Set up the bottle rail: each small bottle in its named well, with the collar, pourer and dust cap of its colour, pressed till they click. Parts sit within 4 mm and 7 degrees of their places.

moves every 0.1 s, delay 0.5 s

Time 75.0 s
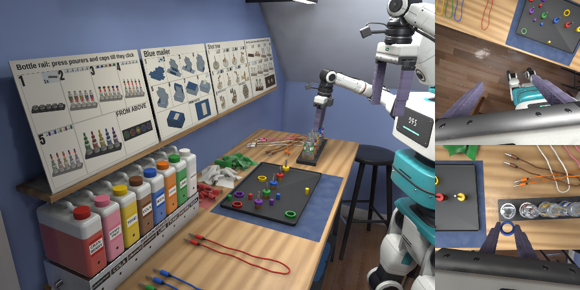C519 R624619649493600505561501579036e699578657 L617553478500600500502500600128e650521420

R514494551501507500500
R514499549502508499500
R513510543502507499500e496501500
R511520535502505500500e501502499
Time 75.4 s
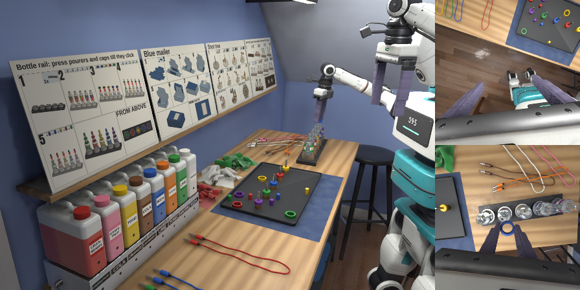C519 R631614671493600505570501572036e702579656 L617553478500600500502500600128e650521420

R507521522502503500500e505503498
R503517509
R500510503
R500505501
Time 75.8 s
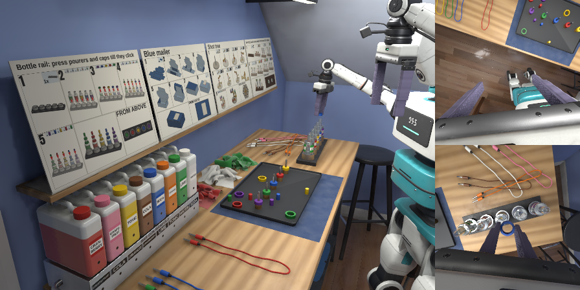C519 R638612693494600505577501563036e700578657 L617553478500600500502500600128e650521420

hold
hold
hold
R499504500
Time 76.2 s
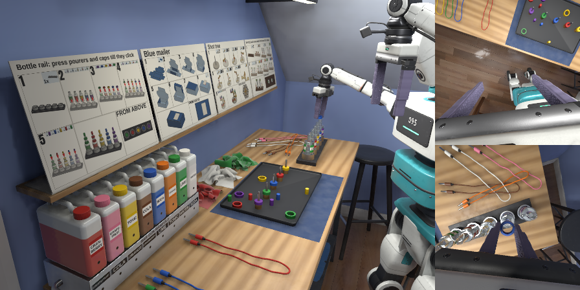C519 R641621701495600507580500560036e702579656 L617553478500600500502500600128e650521420

R499508500
R499510500
R500509500
R500508500
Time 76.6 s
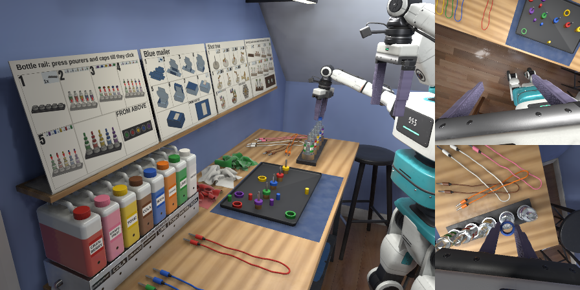C519 R641621701495600507580500561036e702579656 L617553478500600500502500600128e650521420

R500507500
hold
hold
hold
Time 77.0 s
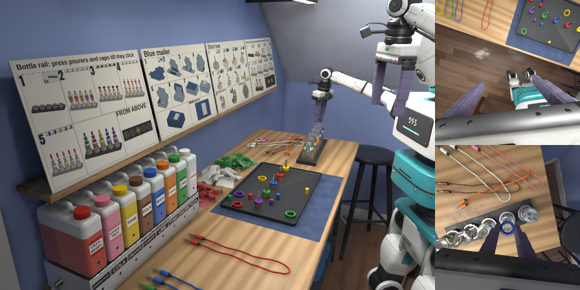C519 R640626701495600507580500560036e703579656 L617553478500600500502500600128e650521420

R499508500
R500515501
R501517501
R501516500500500501516
